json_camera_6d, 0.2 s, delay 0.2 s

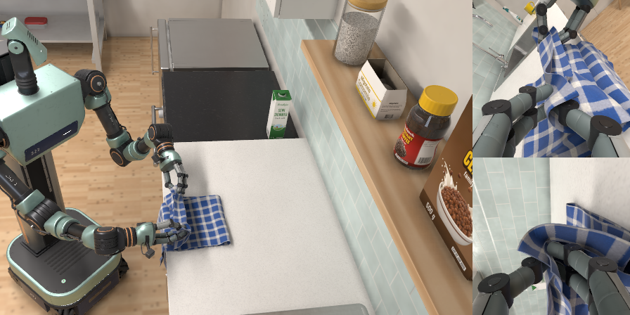R -178 231 1502, 91 -8 41, -22 75 63, 0, tips 0 -7 146, 12 4 148, -12 5 147. L -199 113 1619, 33 86 -38, -73 49 47, 0, tips 0 6 146, 12 -6 147, -12 -5 148. Camera 2194, 9 -73 -68
{"right": {"position": [-0.178, 0.231, 1.502], "rotation": [0.353, 0.662, -0.661, -0.215, 0.746, 0.631], "gripper": 0.000, "thumb": [0.000, -0.007, 0.146], "index": [0.012, 0.004, 0.148], "middle": [-0.012, 0.005, 0.147]}, "left": {"position": [-0.199, 0.113, 1.619], "rotation": [-0.593, -0.123, -0.796, -0.735, 0.487, 0.472], "gripper": 0.000, "thumb": [0.000, 0.006, 0.146], "index": [0.012, -0.006, 0.147], "middle": [-0.012, -0.005, 0.148]}}

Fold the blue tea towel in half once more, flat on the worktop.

{"right": {"position": [-0.179, 0.229, 1.500], "rotation": [0.352, 0.662, -0.661, -0.215, 0.745, 0.631], "gripper": 0.000, "thumb": [0.000, 0.012, 0.136], "index": [0.012, -0.012, 0.139], "middle": [-0.012, -0.009, 0.139]}, "left": {"position": [-0.199, 0.111, 1.618], "rotation": [-0.594, -0.121, -0.795, -0.734, 0.487, 0.473], "gripper": 0.000, "thumb": [0.000, -0.014, 0.136], "index": [0.012, 0.010, 0.140], "middle": [-0.012, 0.012, 0.140]}}
